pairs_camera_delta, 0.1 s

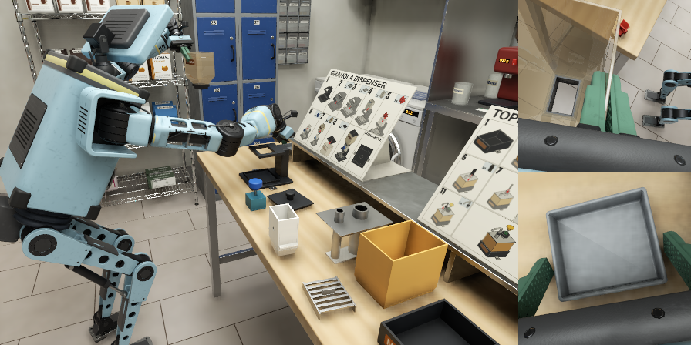R 147 -114 1506, 50 59 63, 54 35 -76, 110. L -333 -544 1627, 49 84 -24, -75 26 -60, 3. Base. Camera 542, 0 -91 -41

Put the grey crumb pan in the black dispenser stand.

R: grip=-40 | L: position x=+0 y=+0 z=+0 rotation rx=+0.1 ry=+0.1 rz=-0.2 grip=-3 | base forward=+0 left=+0 turn_left=+0.0
